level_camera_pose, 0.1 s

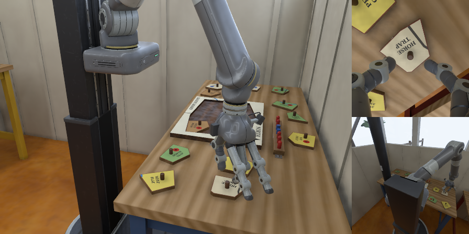R 152 447 674, 0 100 0, 41 0 -91, 47, tips 0 -37 176, 30 125 157, 0 34 178, -30 124 157. Base. Camera 517, 0 39 92, 100 -1 0
R538612418500600500541500409047t500500500i500500500m500500500r500500500 B500500500

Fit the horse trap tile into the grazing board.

R538615418501600500541500409039t500504500i500499500m500496500r500501500
